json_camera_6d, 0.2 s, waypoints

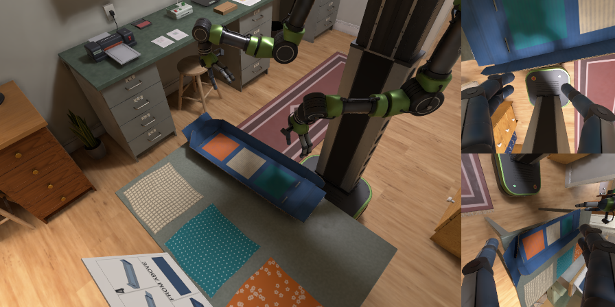R -37 -317 1242, 51 81 28, 50 -2 -86, 126, tips 0 -75 145, 12 73 147, -12 73 147. L 265 -24 1115, 8 76 64, -49 -53 69, 75, tips 0 46 146, 12 -45 147, -12 -47 147. Base. Camera 950, -7 -64 -77
{"right": {"position": [-0.037, -0.317, 1.242], "rotation": [0.698, -0.580, 0.419, 0.504, -0.017, -0.864], "gripper": 0.126, "thumb": [0.000, -0.075, 0.145], "index": [0.012, 0.073, 0.147], "middle": [-0.012, 0.073, 0.147]}, "left": {"position": [0.265, -0.024, 1.115], "rotation": [-0.867, 0.372, -0.331, -0.491, -0.527, 0.694], "gripper": 0.075, "thumb": [0.000, 0.046, 0.146], "index": [0.012, -0.045, 0.147], "middle": [-0.012, -0.047, 0.147]}, "base": [0.000, 0.000, 0.000]}

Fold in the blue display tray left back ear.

{"right": {"position": [-0.043, -0.296, 1.232], "rotation": [0.680, -0.591, 0.434, 0.549, 0.019, -0.835], "gripper": 0.126, "thumb": [0.000, -0.075, 0.145], "index": [0.012, 0.074, 0.146], "middle": [-0.012, 0.074, 0.146]}, "left": {"position": [0.266, -0.017, 1.100], "rotation": [-0.945, 0.244, -0.217, -0.318, -0.533, 0.784], "gripper": 0.055, "thumb": [0.000, 0.035, 0.146], "index": [0.012, -0.034, 0.147], "middle": [-0.012, -0.035, 0.147]}, "base": [0.000, 0.000, 0.000]}
